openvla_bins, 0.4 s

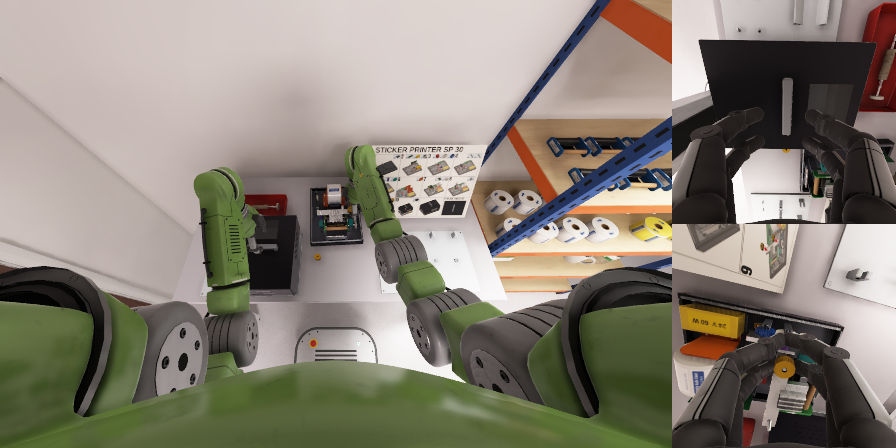R 72 -59 865, 1 50 86, 28 83 -48, 0, tips 18 -4 145, 18 5 145, -18 17 146, -18 -17 145. L -252 47 702, 0 50 87, 0 -87 50, 46, tips 18 31 147, 18 -31 147, -18 -31 146, -18 31 147. Base. Head 0 60. Camera 827, 0 -50 -87

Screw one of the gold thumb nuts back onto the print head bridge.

128 130 127 129 141 151 0 128 128 128 128 128 128 128 128 128 128 128 128 128 128 128 128 128 128 94 128 128 128 128 128 128 128 128 128 128 128 128 128 128 128 128 128
